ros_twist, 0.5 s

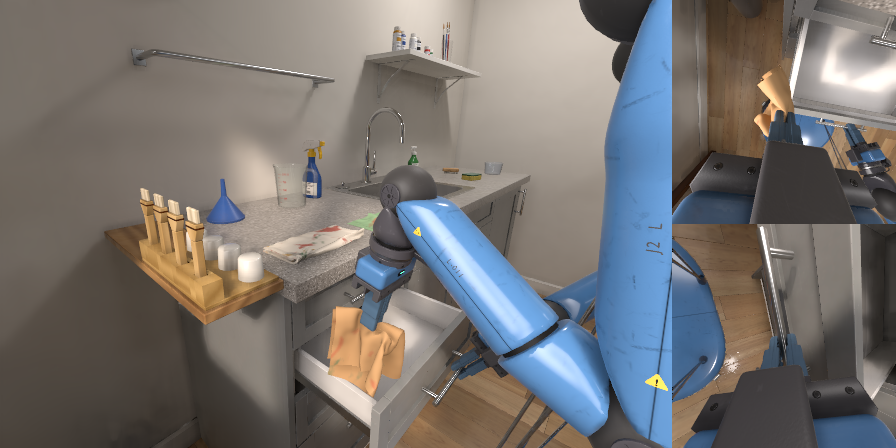R 265 -87 653, 59 28 -76, 79 0 62, 12. L 335 184 892, 21 1 -98, 2 -100 0, 3. Base. Camera 78 554 1199, 64 -70 -31, -73 -68 1

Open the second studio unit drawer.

right_twist: {linear: {x: -0.003, y: 0.000, z: -0.002}, angular: {x: 0.00, y: 0.00, z: 0.00}}
right_gripper: {position: 0.000}
left_twist: {linear: {x: 0.000, y: 0.000, z: 0.000}, angular: {x: 0.00, y: 0.00, z: 0.00}}
left_gripper: {position: 0.000}
cmd_vel: {linear: {x: 0.000, y: 0.000}, angular: {z: 0.000}}
